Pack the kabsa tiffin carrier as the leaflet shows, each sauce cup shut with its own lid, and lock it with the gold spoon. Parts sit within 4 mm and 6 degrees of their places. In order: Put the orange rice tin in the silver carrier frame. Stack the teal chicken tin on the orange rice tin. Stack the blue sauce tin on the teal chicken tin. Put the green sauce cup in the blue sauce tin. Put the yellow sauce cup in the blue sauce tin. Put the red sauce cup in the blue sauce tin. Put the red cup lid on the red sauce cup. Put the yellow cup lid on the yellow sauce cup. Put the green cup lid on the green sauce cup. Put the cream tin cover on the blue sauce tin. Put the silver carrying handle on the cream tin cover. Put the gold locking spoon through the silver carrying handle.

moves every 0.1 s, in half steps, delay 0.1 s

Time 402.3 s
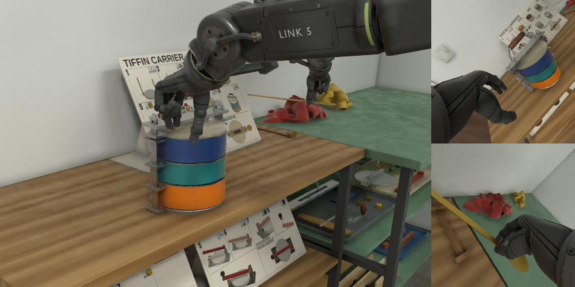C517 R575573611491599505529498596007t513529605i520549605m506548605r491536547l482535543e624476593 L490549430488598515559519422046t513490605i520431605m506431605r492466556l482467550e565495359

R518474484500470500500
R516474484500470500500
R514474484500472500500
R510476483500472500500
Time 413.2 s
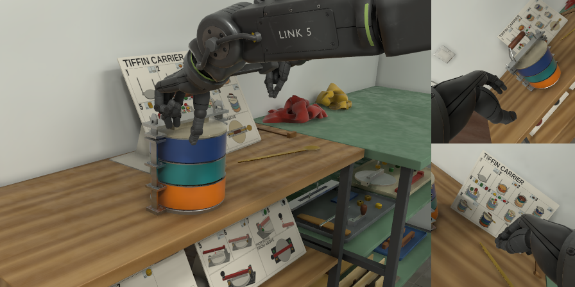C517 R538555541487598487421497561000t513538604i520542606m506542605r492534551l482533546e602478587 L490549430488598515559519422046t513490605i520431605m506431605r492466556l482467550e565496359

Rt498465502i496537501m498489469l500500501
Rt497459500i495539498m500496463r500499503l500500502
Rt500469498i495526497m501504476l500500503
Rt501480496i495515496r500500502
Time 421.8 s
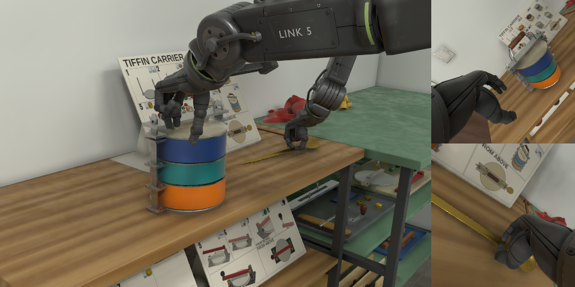C517 R558600569500600500448500586001t514528591i516546591m505538554r491536548l482535544e604497582 L490549430488598515559519422046t513490605i520431605m506431605r492466556l482467550e565495360

R502506500
R502510500
R502510500
R502508500
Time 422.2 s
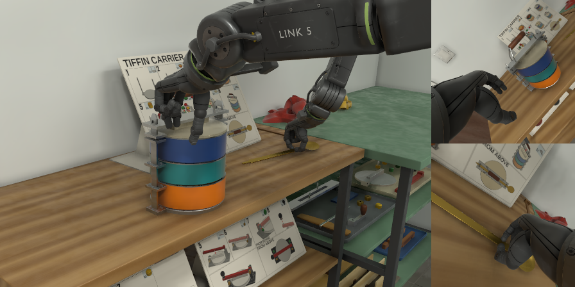C517 R558601569500600500448500586001t514528591i516546591m505538554r491536547l482535544e604498581 L490549430488598515559519422046t513490605i520431605m506431605r492466556l482467550e565495360

hold
hold
hold
Rt501504498i500497499m500500499l500500499
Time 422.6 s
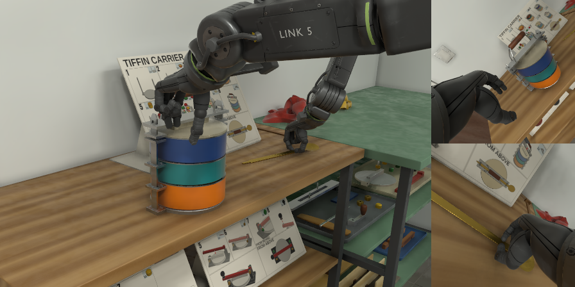C517 R558602569500600500448500586001t514528590i515547592m505538554r491536547l482535544e603499581 L490549430488598515559519422046t513490605i520431605m506431605r492466556l482467550e565495360

R500500498t500501500i500499500l500500499
R500500498502498500500t500499500i500501500m500500501l500500501
R501500496500496500500t500498500m500500501l500500501
R501500496500494500500t500497500i500502499
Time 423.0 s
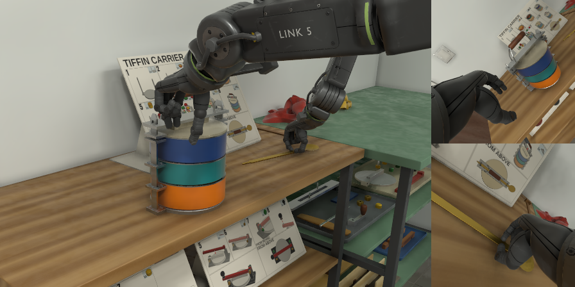C517 R558602569500600500448500586002t514528590i515548592m505538553r491536547l481535543e603499581 L490549430488598515559519422046t513490605i520431605m506431605r492466556l482467550e565495360

R501500496500494500500t500497500i500502499
R501500496500494500500t500494500i499507500m500500501r500500501l501500501
R499498496500494500500t500497500m500499504r500498503l501499503
R501498496500494500500i499505500m500500505r500498505l500500503
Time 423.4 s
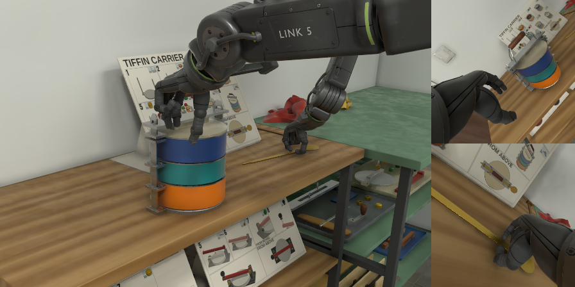C517 R558602568500600500445500584007t514524590i515551591m505538554r491536548l481535544e603499581 L490549430488598515559519422046t513490605i520431605m506431605r492466556l482467550e565495360

Rm500500505r500499503l500499504
Rm500500504r500500502
Rm500499503r500500502l501499502
Rm500500502l501499502
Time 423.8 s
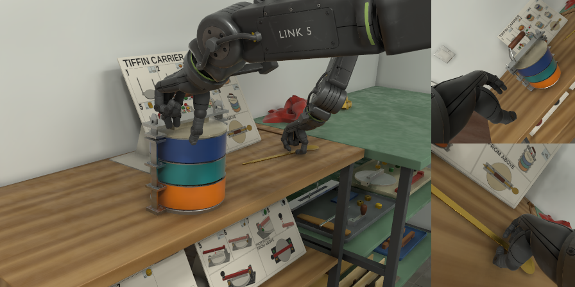C517 R558602568500600500443500582011t514523590i514556591m505537561r492534552l482533549e603499581 L490549430488598515559519422046t513490605i520431605m506431605r492466556l482467550e565495360

Rm500500501r500500502
Rm500500501r500500502
hold
Rt501505500i501495500
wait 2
Rt500502500i500495500
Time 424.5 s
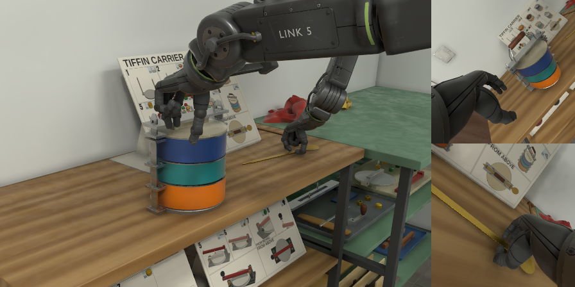C517 R558602568500600500443500582008t514525590i515554592m505536562r492534555l482533550e603499581 L490549430488598515559519422046t513490605i520431605m506431605r492466556l482467550e565495360

Ri500495500
Rt500501500
Rt500502500i500501500
Rt500500499i500499499
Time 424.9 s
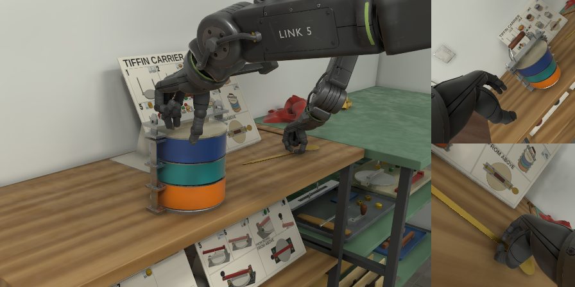C517 R558602568500600500443500582002t515528591i515549592m505537562r492534555l482533550e603498581 L490549430488598515559519422046t513490605i520431605m506431605r492466556l482467550e565495360

Rt500503498i501495497m500500499r500500499l500500499
Ri501495498m500500497r500500498l500500498
Rt500504498i501495498
Rt500505498i501494498m500500497r500500498l501500498
Rt500506497i501494497m500500497r500500498l501500498
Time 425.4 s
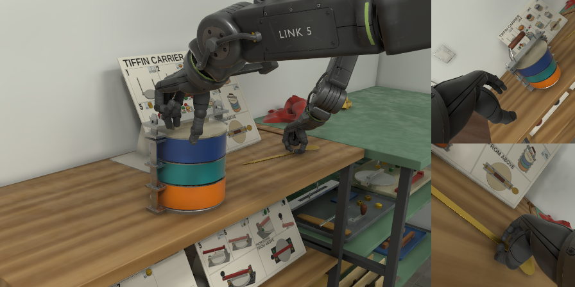C517 R558602568500600500443500582002t515528590i516548592m505537560r492534553l482533549e603498581 L490549430488598515559519422046t513490605i520431605m506431605r492466556l482467550e565495360

Rt500507497i501493497r500500498
Rt501508497i502492496m500500497r500500498l500500498
hold
Rt501509496i502491495m500500498r500500498l500500498
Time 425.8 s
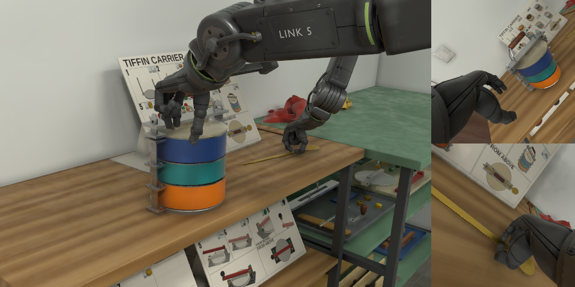C517 R558602568500600500443500582002t515528590i516548592m505537557r492534551l483533547e603498581 L490549430488598515559519422046t513490605i520431605m506431605r492466556l482467550e565495360

hold
R500500498m500501498r500501498l500501498
R500498500
R500496500
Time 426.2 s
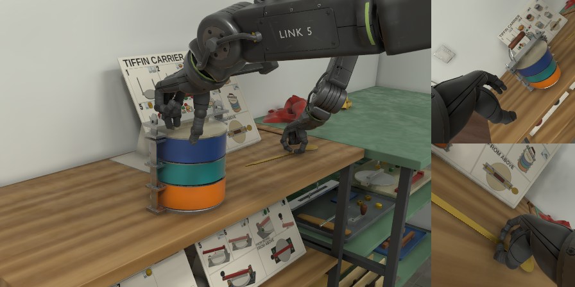C517 R558602568500600500443500582002t516528591i519547592m505537554r492534549l482533544e603498581 L490549430488598515559519422046t513490605i520431605m506431605r492466556l482467550e565495360

R502494500
R502490500i498492495m500500499r500501499l500501499
R502486500
R502486500
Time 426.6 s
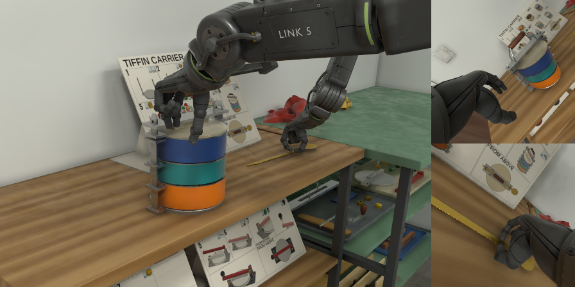C517 R558601568500600500443500582002t515528591i519547592m505538553r492535548l482534544e604498581 L490549430488598515559519422046t513490605i520431605m506431605r492466556l482467550e565495360

R502488502
R502490502t503510495i501492496r499501499
hold
hold
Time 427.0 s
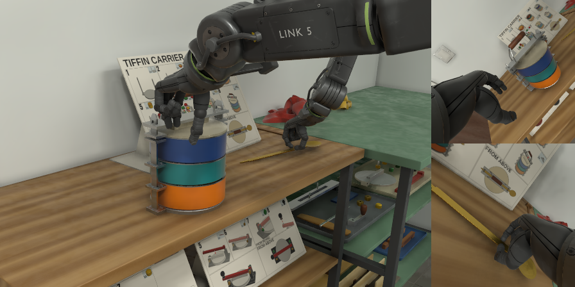C517 R558599568500600500443500582002t515527591i516547592m505538553r491536547l482535543e604497582 L490549430488598515559519422046t513490605i520431605m506431605r492466556l482467550e565495360

hold
R502498498500500502500
R502498498499500504500
R502500498497500506500
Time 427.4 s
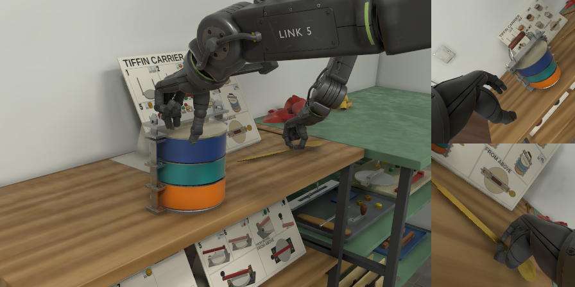C517 R558599568500600500443500582002t515528591i515547592m505538553r491536547l482535543e605497582 L490549430488598515559519422046t513490605i520431605m506431605r492466556l482467550e565495360

R502500500495500507500
R502500500493500509500
R502498500493500509500
R502498500493500509500
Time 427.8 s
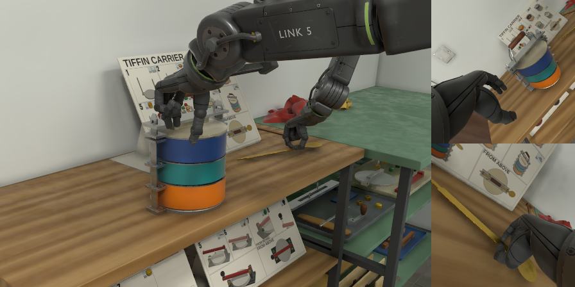C517 R557599568496600498443500582002t516528591i515547592m505538553r491536547l482535543e606497583 L490549430488598515559519422046t513490605i520431605m506431605r492466556l482467550e565495360

R502498500495500509500
R502498500495500507500
R502498500497500506500
hold
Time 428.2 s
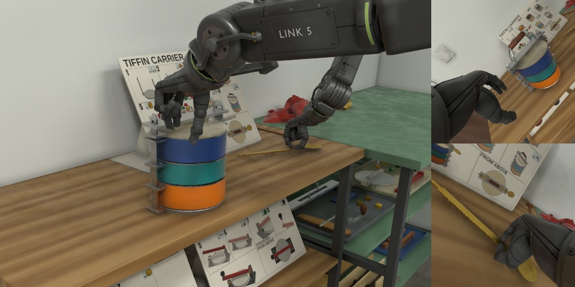C517 R557599568491599494443500582002t516528591i515547592m505538553r491536547l482535543e608497584 L490549430488598515559519422046t513490605i520431605m506431605r492466556l482467550e565495360

hold
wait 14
Rt500509495
hold
hold
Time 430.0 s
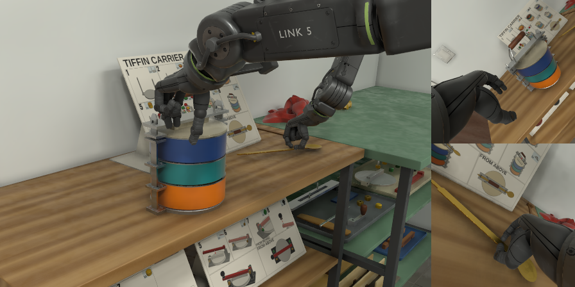C517 R557599568490599494443500582002t515528591i515547592m505538553r491536547l482535543e608497584 L490549430488598515559519422046t513490605i520431605m506431605r492466556l482467550e565495360

hold
hold
hold
hold
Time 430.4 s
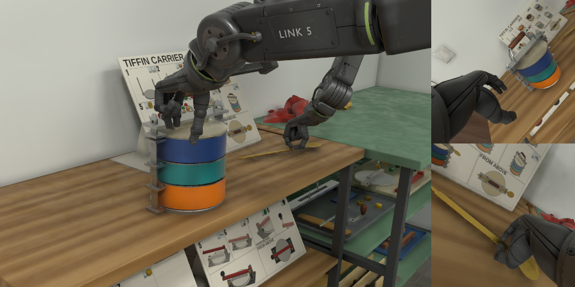C517 R557599568490599494443500582002t515528591i515547592m505538553r491536547l482535543e608497584 L490549430488598515559519422046t513490605i520431605m506431605r492466556l482467550e565495360

hold
hold
hold
hold
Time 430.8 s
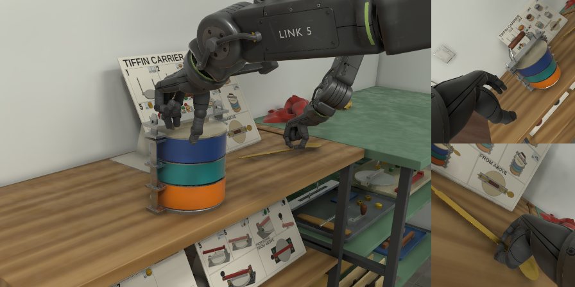C517 R557599568490599494443500582002t515528591i515547593m505538553r491536547l482535543e608497584 L490549430488598515559519422046t513490605i520431605m506431605r492466556l482467550e565495360

hold
hold
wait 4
R502502498
R502504500
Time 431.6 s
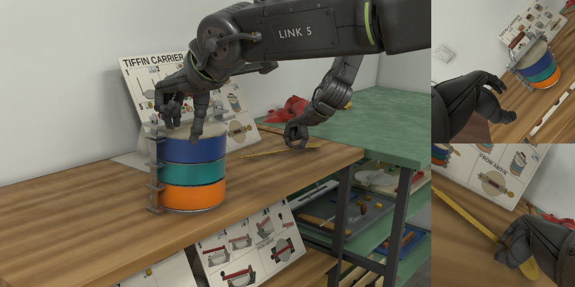C517 R557599568490599494443500582002t515528591i515547593m505538553r491536547l482535543e608497584 L490549430488598515559519422046t513490605i520431605m506431605r492466556l482467550e565495360

R502508500
R502508500
R502508500
R500506500
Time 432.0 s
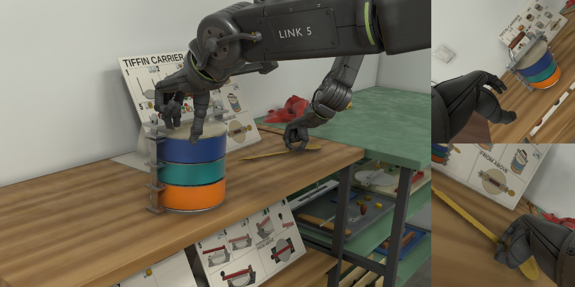C517 R557601568490599494443500582002t515528591i515547593m505538553r491536547l482535543e608498583 L490549430488598515559519422046t513490605i520431605m506431605r492466556l482467550e565495360

R500504500
hold
hold
hold
R502500498t500505498i501495498
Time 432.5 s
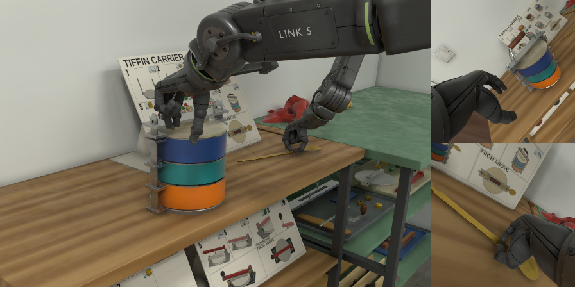C517 R557602568490599494443500582002t515528591i515547593m505538553r491536547l482535543e608498583 L490549430488598515559519422046t513490605i520431605m506431605r492466556l482467550e565495360

R503500496500502498500t500499500i500499500
R503500496503502496500i500501500
R501500496503504494500t500498500i500502500
R499500496505506493500t500497500i500503500
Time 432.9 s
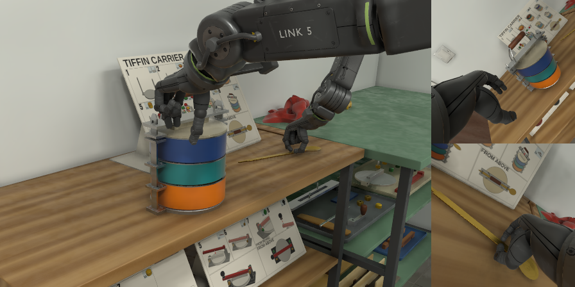C517 R557602568491599494444500583003t515527591i515548593m505538553r491536547l482535543e607498583 L490549430488598515559519422046t513490605i520431605m506431605r492466556l482467550e565495360

R497500495505506493500t500497500i499504500
R497498495505506491500t500495500i499507499m500499504r500500501l501498502
R499498496505506491500t499498500m500498506r500498505l500499504
R498498498505506491500m500499507r500499504
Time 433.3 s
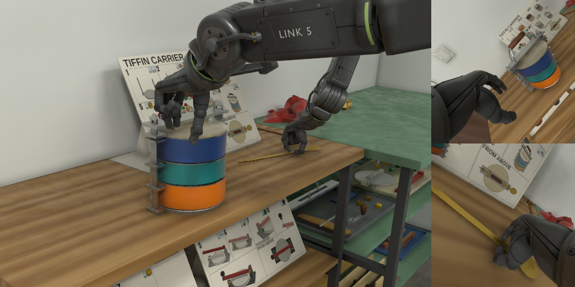C517 R557602567496600497447500585009t515523591i515554592m505537555r491536548l482534544e605499581 L490549430488598515559519422046t513490605i520431605m506431605r492466556l482467550e565495360

R498500498505506493500m500500505r501498504l500500502
R498500498505504495500m500501504r500499504l500500501
R500498498505504497500r500499504l500500501
Rr500500503l501499503e488498496
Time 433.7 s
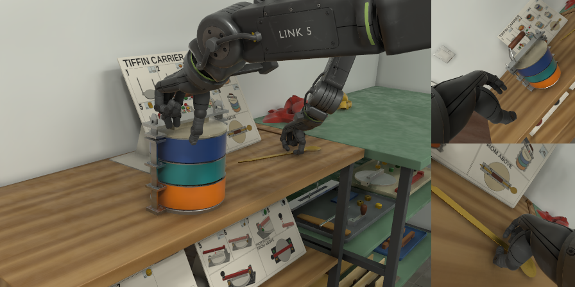C517 R556602567500600500449500586011t514523591i514556592m505536561r492533553l482533547e603500580 L490549430488598515559519422046t513490605i520431605m506431605r492466556l482467550e565495360

Rl500500501
Rl500500501
Rl500500501
hold
hold
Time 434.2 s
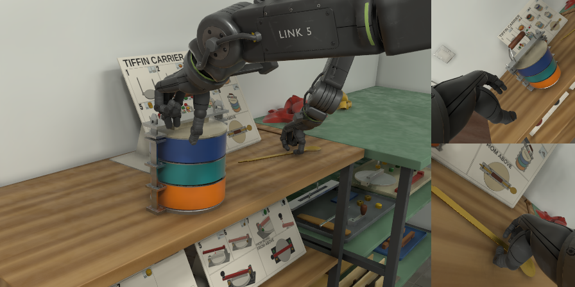C517 R556602567501600501450499587011t514523591i514556592m505537562r492533555l482533549e602500580 L490549430488598515559519422046t513490605i520431605m506431605r492466556l482467550e565495359

R502500500
hold
R502502498
hold
R500502498
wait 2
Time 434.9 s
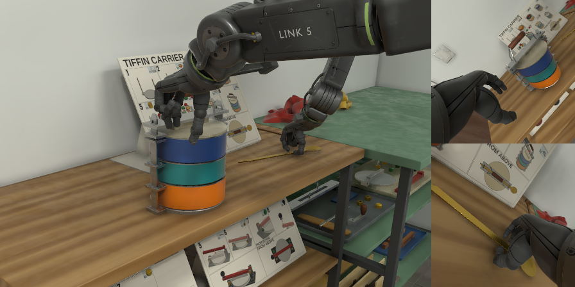C517 R556602567501600501450499587011t514523591i514556592m505537562r492533555l482533550e601500579 L490549430488598515559519422046t513490605i520431605m506431605r492466556l482467550e565495359

hold
R502500498
hold
R502502500
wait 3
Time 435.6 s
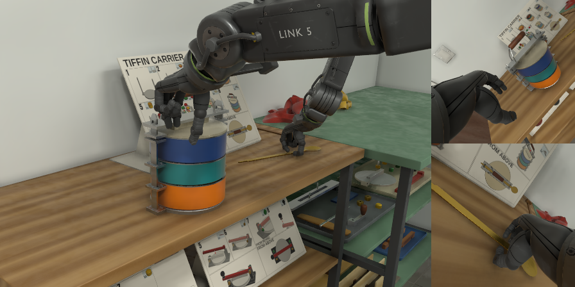C517 R556603567501600501450499587011t514523591i514556592m505537562r492533555l482533550e601500579 L490549430488598515559519422046t513490605i520431605m506431605r492466556l482467550e565495359

hold
Rt501505500i501495500
hold
Ri500495500
R500500498i500495500
Ri501495500
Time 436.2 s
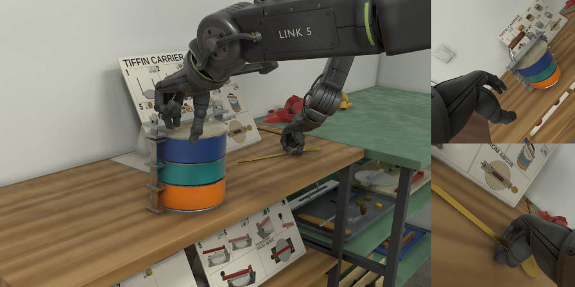C517 R556603567501600501450499587004t515527591i515552592m505537562r492533555l482533550e601500579 L490549430488598515559519422046t513490605i520431605m506431605r492466556l482467550e565495359

Rt500501499i501495500
Rt500500499i500498499
Rt501505496i501495496m500500498r500501498l501500499
Rt501510495i502491494m500500497r500500497l501500498
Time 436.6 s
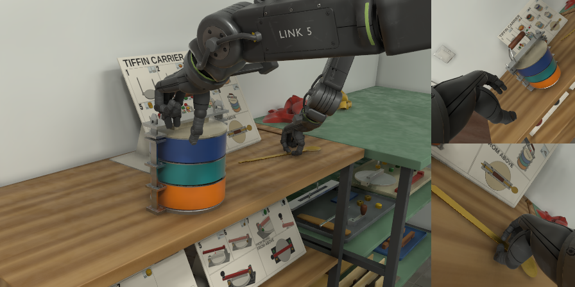C517 R556603567501600501450499587003t515527591i516548592m505537562r492533555l482533550e601500579 L490549430488598515559519422046t513490605i520431605m506431605r492466556l482467550e565495359

Rt501510495
R502498500i501491496m500500497r500500498l501500498
Rt500505498i499494498r500500498l500500498
Rt500503499i499497499m500500497r500500498
